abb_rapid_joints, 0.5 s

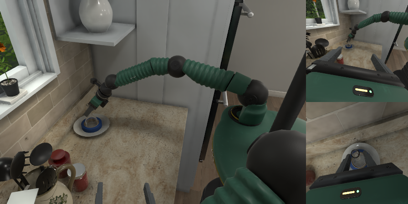R joints 23 76 31 45 131 -29 23, 800 -349 114, 58 -12 -80, -20 -98 0, 46. L joints 43 40 7 108 64 87 19, 476 210 308, 30 -93 -21, -94 -25 -21, 110. Torso joints 805. Base. Camera 382 528 805, 7 -82 -56, -99 -11 3
T_ROB_R: MoveAbsJ [23.3,76.5,31.2,45.4,130.8,-29.4,23.4], vmax, fine, tool0;
T_ROB_R: g_MoveTo 46.4;
T_ROB_L: MoveAbsJ [43.3,39.8,7.4,108.0,64.5,86.6,19.1], vmax, fine, tool0;
T_ROB_L: g_MoveTo 110.0;
Set_torso [804.6];
Set_base [0.0,0.0,0.0];

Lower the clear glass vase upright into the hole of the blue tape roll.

T_ROB_R: MoveAbsJ [27.5,55.0,26.5,75.3,128.0,-22.0,36.6], vmax, fine, tool0;
Set_base [0.1,0.1,0.0];
